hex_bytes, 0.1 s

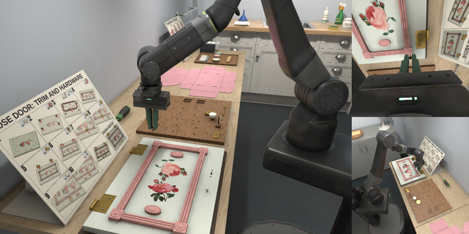R -76 450 807, 1 100 0, -96 0 26, 8. Base. Camera 545, 0 46 89, 100 0 0

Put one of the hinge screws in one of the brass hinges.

8A288C8917FC7FB719FFF800800800
